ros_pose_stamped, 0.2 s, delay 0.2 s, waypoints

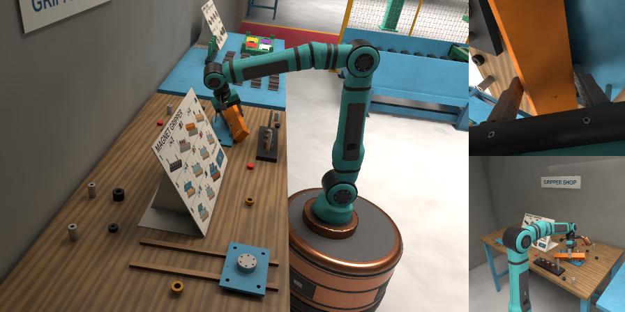R 570 -89 54, -43 -24 -87, 87 14 -47, 66. Base. Camera 700 1367 745, -9 -85 -52, -99 4 11
pose: {position: {x: 0.5699, y: -0.0890, z: 0.0537}, orientation: {x: -0.611, y: -0.749, z: 0.239, w: 0.094}}
gripper: {position: 0.0657}
base: {forward: 0.0000, left: 0.0000, turn_left: 0.000}

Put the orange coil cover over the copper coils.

pose: {position: {x: 0.5727, y: -0.0883, z: 0.0747}, orientation: {x: -0.611, y: -0.749, z: 0.238, w: 0.093}}
gripper: {position: 0.0558}
base: {forward: 0.0006, left: 0.0000, turn_left: 0.000}
